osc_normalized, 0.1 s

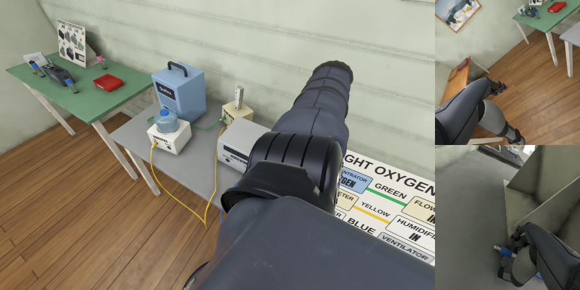R -46 -654 6, -10 -20 -97, -93 38 2, 12, tips 17 28 106, 18 66 107, 6 43 74, -10 40 66, -21 39 59. L 430 218 448, 0 0 -100, -100 0 0, 96, tips 15 12 123, 21 -106 124, 4 -106 125, -13 -107 122, -28 -104 102. Base. Head -58 50. Camera 91 -65 721, 34 -55 -77, -85 -53 0

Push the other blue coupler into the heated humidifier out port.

[0.001, -0.002, -0.008, 0.000, 0.000, 0.000, 0.74, 0.000, 0.000, 0.000, 0.000, 0.000, 0.000, 0.000, 0.000, 0.000, 0.000, 0.000, 0.000, 0.000, 0.000, 0.000, 0.000, 0.000, 0.000, 0.000, 0.000, 0.000, -1.00, 0.000, 0.000, 0.000, 0.000, 0.000, 0.000, 0.000, 0.000, 0.000, 0.000, 0.000, 0.000, 0.000, 0.000, 0.000, 0.000, 0.000, 0.000, 0.000, 0.000]
